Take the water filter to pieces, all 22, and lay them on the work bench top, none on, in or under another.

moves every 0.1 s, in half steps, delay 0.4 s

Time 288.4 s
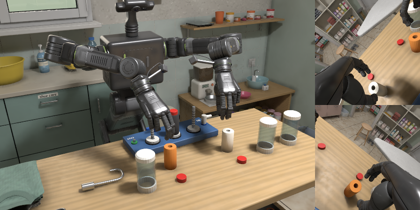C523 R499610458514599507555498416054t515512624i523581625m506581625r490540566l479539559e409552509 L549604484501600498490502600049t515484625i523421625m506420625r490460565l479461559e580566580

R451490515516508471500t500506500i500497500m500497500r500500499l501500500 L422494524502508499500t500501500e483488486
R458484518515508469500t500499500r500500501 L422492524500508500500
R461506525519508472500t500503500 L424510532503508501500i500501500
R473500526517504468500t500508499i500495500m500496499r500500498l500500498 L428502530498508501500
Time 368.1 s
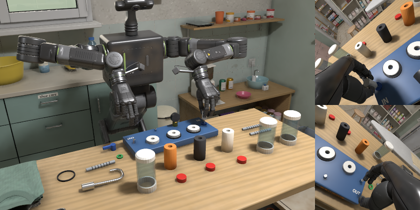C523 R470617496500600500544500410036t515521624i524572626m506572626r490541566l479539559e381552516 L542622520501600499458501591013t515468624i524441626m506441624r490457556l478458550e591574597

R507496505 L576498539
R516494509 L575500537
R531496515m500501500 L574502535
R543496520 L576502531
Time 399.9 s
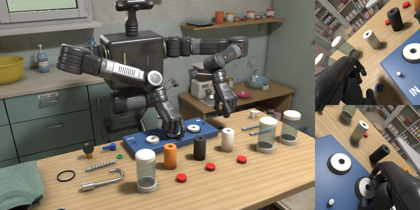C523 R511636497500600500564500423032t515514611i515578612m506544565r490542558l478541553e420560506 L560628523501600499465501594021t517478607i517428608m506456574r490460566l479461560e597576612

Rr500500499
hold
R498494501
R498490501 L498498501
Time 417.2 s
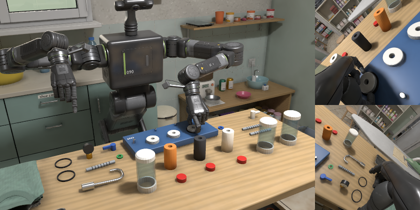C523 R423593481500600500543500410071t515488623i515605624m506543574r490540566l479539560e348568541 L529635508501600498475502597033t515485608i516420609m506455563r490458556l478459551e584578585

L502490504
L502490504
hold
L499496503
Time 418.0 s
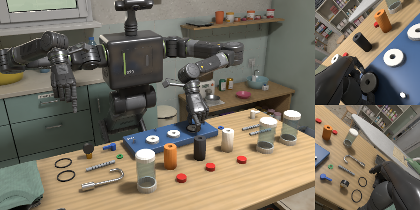C523 R423593481500600500543500410071t515488623i515605624m506543574r490541566l479539560e348568541 L529633508501600498475502597033t515485608i516420610m506455563r490458556l478459551e584578585

hold
hold
hold
hold
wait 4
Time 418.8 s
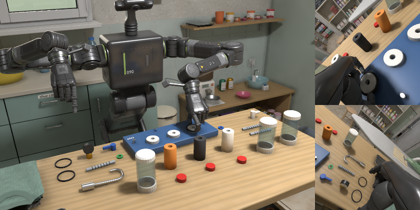C523 R423594481500600500543500410071t515488623i515605624m506543574r490540566l479539560e348568541 L529633508501600498475502597033t515485608i515420610m506455563r490458556l478459551e584578585

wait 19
L502492504
L502488504
L502484504
L502482504
L501480502
L501482502
L506480503
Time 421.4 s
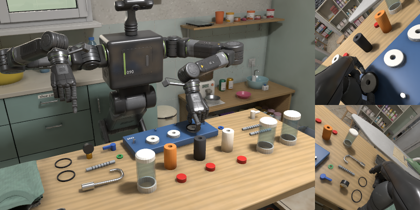C523 R423594481500600500543500410071t515488623i515605624m506543574r490540566l479539560e348568541 L529632508501600499475502597033t515485608i515420610m506455563r490458556l478459551e584577585

L516478509500498500500
L532484521500496500500
L547494532
L557498537500496500500
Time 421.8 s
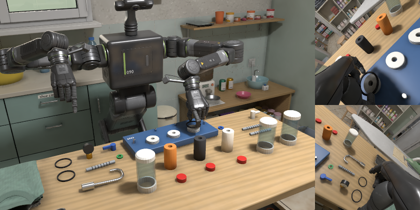C523 R423593481500600500543500410071t515488623i515605624m506543574r490541566l479539560e348568541 L529629508501600498475502597033t515485608i515420610m506455563r490458556l478459551e584576585

L560498540500496500500
L558500539500496500500
L559502538500494500500
L559502538e524496560
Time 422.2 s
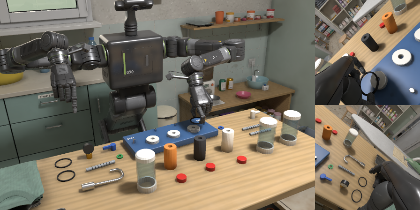C523 R423594481500600500543500410071t515488623i515605624m506543574r490540566l479539560e348568541 L535626511501600498474502596033t515485608i515420610m506455563r490458556l478459551e588575590

L559500538500496500500
L559498538503496501500
L559496538500494500500
L558498539500496500500
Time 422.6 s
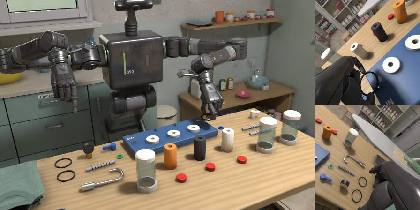C523 R423593481500600500543500410071t515488623i515605624m506543574r490541566l479539560e348568541 L547627519501600498470502596033t515485608i515420610m506455563r490458556l478459551e593576602

L558502539500496500500
L559506538500494500500
L559512536
L553524530500496500500
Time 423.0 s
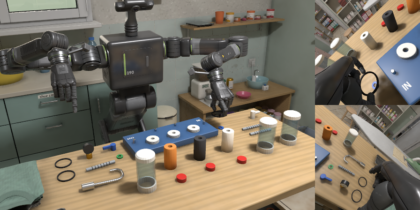C523 R423593481500600500543500410071t515488623i515605624m506543574r490540566l479539560e348569541 L559627526501600499467501594033t515485608i515420610m506455563r490458556l478459551e597576615

L544536526e500504538
L527544520t499495499r500499499
L513544511
L506538506
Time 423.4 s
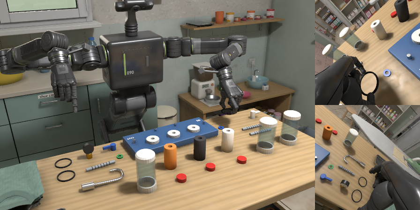C523 R423593481500600500543500410071t515488623i515605624m506543574r490540566l479539560e348569541 L570628534501600499464502593033t515485608i515420610m506455563r490458556l478459551e599577627

L502526504
L501518502
L498514501
L499510498
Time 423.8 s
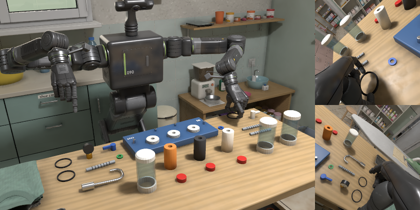C523 R423593481500600500543500410071t515488623i515605624m506543574r490541566l479539560e348569541 L576636538501600499463502593033t515485608i515420610m506455563r490457556l478459551e599579633

L500506500
L500502500
hold
hold
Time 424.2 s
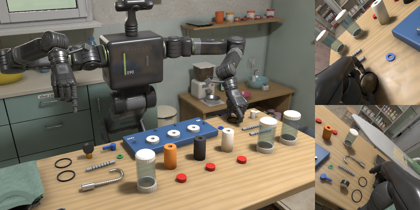C523 R423593481500600500543500410071t515488623i515605624m506543574r490540566l479539560e348569541 L577641538501600499463502593033t515485608i515420610m506455563r490457556l478459551e599580633

hold
hold
hold
hold
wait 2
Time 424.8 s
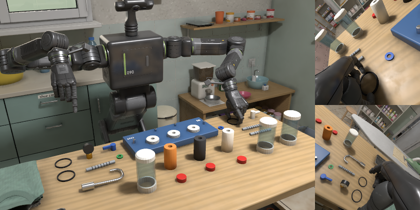C523 R423593481500600500543500410071t515488623i515605624m506543574r490540566l479539560e348569541 L577642538501600499463502593033t515485608i515420610m506455563r490457556l478459551e599581633

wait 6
Lt501496500i501505499
L500496500t500499500i500501500
L500492500t500501501i500499501
L500490500
L500488500t499502502i499498502
L500486500t500505507i500495508m500501505r500502504l500501502
L501478502i500497507m500502507r500501504l500502505
L501468502i500498505m500502508r500502507l500501504
L501454502i500500501m500500506
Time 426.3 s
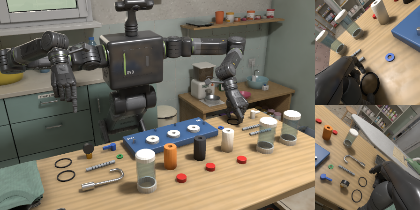C523 R423593481500600500543500410071t515488623i515605624m506543574r490541566l479539560e348569541 L577641538501600499463502593034t515486609i515419610m506455563r490457556l478459551e599580633

L502440499t501501501m500499504r500500504l501500502
L499428503t500501501m500499503r500500502l500500502
L496420505t500502503i500497504r500500502
L489416513500498500500t500504505i500496505l500500502e498472505
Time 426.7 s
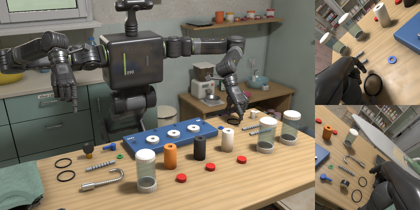C523 R423593481500600500543500410071t515488623i515605624m506543574r490540566l479539560e348569541 L577636538501600499463502593040t515491616i515415618m506457570r490459561l478460555e599579633

L485416519t500502503i500498503r500500502
L481418528500496500500t500504505i500495504
L480424534t500502503i500499503
L480424534501496502500t500506503i500494503l501501501
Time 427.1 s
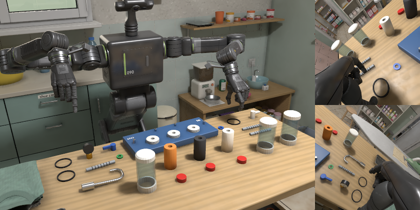C523 R423593481500600500543500410071t515488623i515605624m506543574r490541566l479539560e348569541 L576622538501600498463502593043t515493618i515413620m506456574r490459565l478460557e599576634

L480426531503496501500t502502501i500500501
L483430527t501507500i500494500
L487440523500498500500t499502500i500499500
L492454518500498500500t499507500i500493500
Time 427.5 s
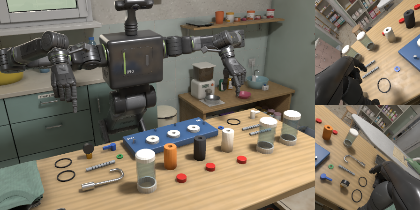C523 R423593481500600500543500410071t515488623i515605624m506543574r490540566l479539560e348568541 L572606544501600498461502592050t515497624i515408625m506456574r490459566l478460559e599571637

L493468513t499510499i500490498
L497484506
hold
hold
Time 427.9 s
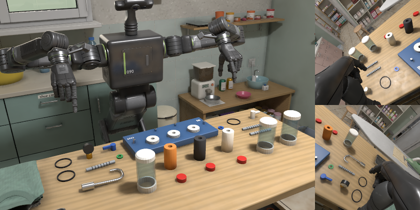C523 R423593481500600500543500410071t515488623i515605624m506543574r490541566l479539560e348568541 L569593549501600499459502591057t515502624i515404626m506456574r490459566l479461560e598568638

hold
hold
hold
L500500500
L499500498
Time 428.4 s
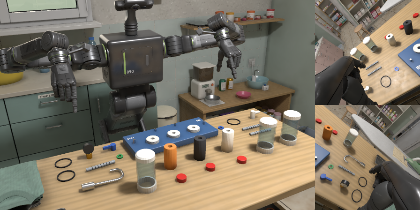C523 R423593481500600500543500410071t515488623i515605624m506543574r490541566l479539560e348568541 L569590550501600499459501591072t515512623i515394624m506456574r490459566l479461560e598567638

hold
hold
hold
hold
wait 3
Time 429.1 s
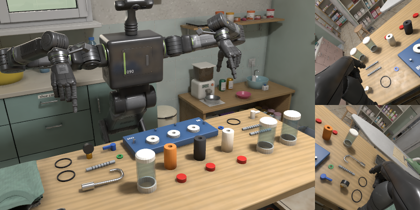C523 R423593481500600500543500410071t515488623i515605624m506543574r490541566l479539560e348568541 L569590550501600499459501591072t515512623i515394624m506456574r490459566l479461560e598567637

hold
hold
hold
hold
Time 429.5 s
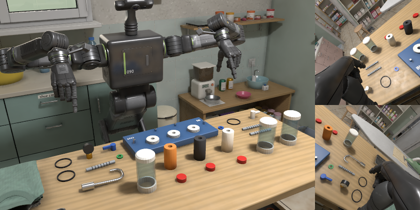C523 R423593481500600500543500410071t515488623i515605624m506543574r490541566l479539560e348568541 L569590550501600499459501591072t515512623i515394624m506456574r490459566l479461560e598567637

hold
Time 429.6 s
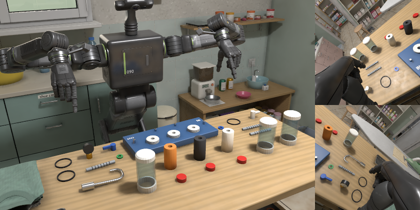C523 R423593481500600500543500410071t515488623i515605624m506543574r490541566l479539560e348568541 L569590550501600499459501591072t515512623i515394624m506456574r490459566l479461560e598567637

hold
hold
hold
hold
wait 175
done
